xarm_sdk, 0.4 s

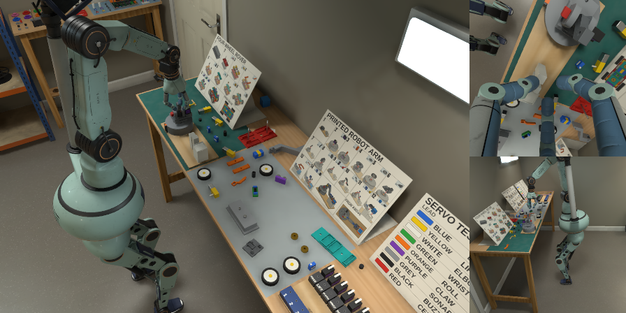R 328 132 1061, 9 3 -100, 100 -1 9, 27, tips 0 -21 147, 19 11 147, -19 11 147. Base. Camera -79 -1093 2008, 34 63 -70, 88 -48 -1
arm.set_servo_cartesian([327.7, 131.7, 1060.9, 174.7, -1.5, 89.5])
arm.set_gripper_position(160)
arm.move_thumb(0.0, -21.1, 146.9)
arm.move_index(18.6, 10.6, 146.8)
arm.move_middle(-18.9, 10.7, 146.9)
base.move(0.0, 0.0, 0.0)

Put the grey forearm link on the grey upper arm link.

arm.set_servo_cartesian([328.0, 131.6, 1060.8, 174.7, -1.5, 89.5])
arm.move_index(19.2, 10.6, 146.8)
arm.move_middle(-18.8, 10.7, 147.0)
base.move(29.4, -63.8, 0.0)
